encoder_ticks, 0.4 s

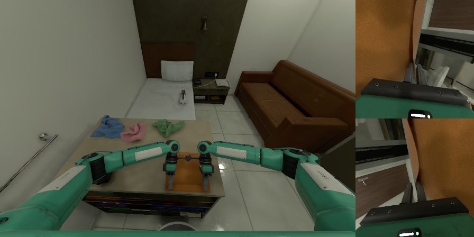R joints 55 34 -92 93 103 -94 -29, 362 -146 823, -75 3 -66, 65 -3 -76, 12. L joints 50 19 -83 85 96 -102 -25, 367 38 823, -75 3 -66, -66 3 75, 10. Torso joints 722. Base. Head 0 42. Camera 138 0 1520, 74 0 -67, 0 -100 0
2679,2438,1005,3109,3222,979,1717,12,2612,2261,1105,3014,3145,887,1767,10,722,0,0,2048,2049,2526

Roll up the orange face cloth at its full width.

2683,2432,1008,3090,3225,970,1707,10,2619,2254,1109,2994,3148,878,1755,10,722,0,0,2048,2050,2526
